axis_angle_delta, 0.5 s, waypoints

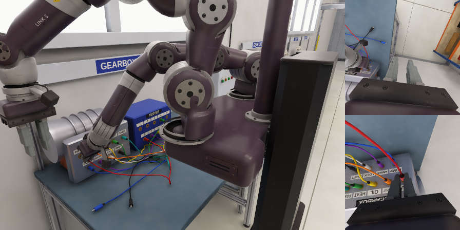R 486 228 990, 67 0 -74, 1 100 0, 12. L 329 423 1176, 0 0 -100, -1 100 0, 25. Base. Camera -201 578 1431, 58 -73 -36, -79 -62 0

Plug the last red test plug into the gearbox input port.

right position: 1.7 0.0 -0.3; rotation: 0.05 -0.01 1.00 0.6; gripper: 0.0
left position: 0.0 0.0 0.0
